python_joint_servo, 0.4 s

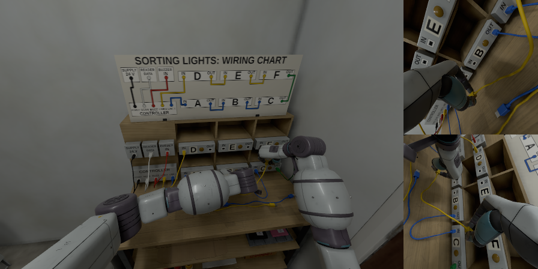R joints 40 21 5 105 38 -85 -62, 766 -341 201, 48 -27 -83, 53 85 4, 2, tips 21 41 153, 24 72 155, 9 56 78. L joints 71 9 -79 89 8 -104 60, 711 -85 71, 9 45 -89, -99 -1 -11, 2, tips 21 -42 154, 24 -74 155, 9 -56 79. Torso joints 539. Base. Head 0 29. Camera 157 0 695, 88 0 -48, 0 -100 0
right.servo_j([0.706, 0.361, 0.083, 1.826, 0.670, -1.476, -1.078])
right.gripper.move(0.002)
right.move_thumb(0.021, 0.041, 0.153)
right.move_index(0.024, 0.072, 0.155)
right.move_middle(0.009, 0.056, 0.078)
left.servo_j([1.240, 0.160, -1.377, 1.558, 0.140, -1.811, 1.055])
left.gripper.move(0.002)
left.move_thumb(0.021, -0.042, 0.154)
left.move_index(0.024, -0.074, 0.155)
left.move_middle(0.009, -0.056, 0.079)
torso.move(0.539)
base.move(0.000, 0.000, 0.000)
head.move(-0.001, 0.501)

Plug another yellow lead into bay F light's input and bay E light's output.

right.servo_j([0.773, 0.389, 0.084, 1.733, 0.841, -1.533, -1.229])
right.gripper.move(0.000)
right.move_thumb(0.023, 0.055, 0.149)
right.move_index(0.026, 0.059, 0.150)
left.servo_j([1.278, 0.109, -1.403, 1.500, 0.115, -1.732, 0.996])
left.gripper.move(0.000)
left.move_thumb(0.022, -0.049, 0.152)
left.move_index(0.025, -0.068, 0.153)
